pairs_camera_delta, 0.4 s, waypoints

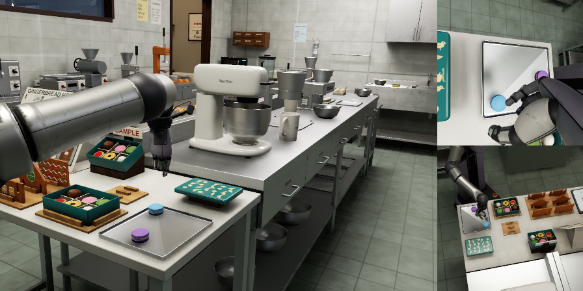R -147 56 1023, -13 67 73, 13 74 -65, 22, tips 13 15 104, 13 64 105, 5 36 62, -8 34 56. Base. Camera 441, 4 -97 -25

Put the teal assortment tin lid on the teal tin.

position x=+71 y=+7 z=+19 rotation rx=+10.2 ry=+31.1 rz=+6.9 grip=+1 thumb thumb_x=+0 thumb_y=+0 thumb_z=+0 middle middle_x=+0 middle_y=+0 middle_z=-1 ring ring_x=+0 ring_y=+0 ring_z=-1 | base forward=+0 left=+0 turn_left=+0.0
